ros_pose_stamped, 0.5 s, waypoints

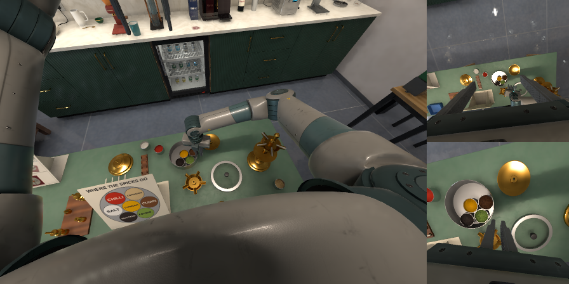R 477 -8 136, 0 0 -100, -33 -94 0, 15. L 734 78 639, 0 0 -100, 0 -100 0, 128. Base. Head -12 60. Camera 123 -14 864, 49 -11 -87, -21 -98 0
right_pose: {position: {x: 0.4768, y: -0.0079, z: 0.1357}, orientation: {x: -0.986, y: 0.168, z: -0.001, w: 0.001}}
right_gripper: {position: 0.0154}
left_pose: {position: {x: 0.7336, y: 0.0785, z: 0.6388}, orientation: {x: -1.000, y: -0.001, z: 0.001, w: 0.000}}
left_gripper: {position: 0.1280}
base: {forward: 0.0000, left: 0.0000, turn_left: 0.000}
head: {pan: -0.211, tilt: 1.045}

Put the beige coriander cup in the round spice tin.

right_pose: {position: {x: 0.3174, y: -0.1285, z: 0.1765}, orientation: {x: -0.986, y: 0.169, z: 0.001, w: -0.001}}
left_pose: {position: {x: 0.7334, y: 0.0779, z: 0.6389}, orientation: {x: -1.000, y: -0.001, z: 0.002, w: 0.001}}
base: {forward: 0.0001, left: -0.0001, turn_left: 0.000}
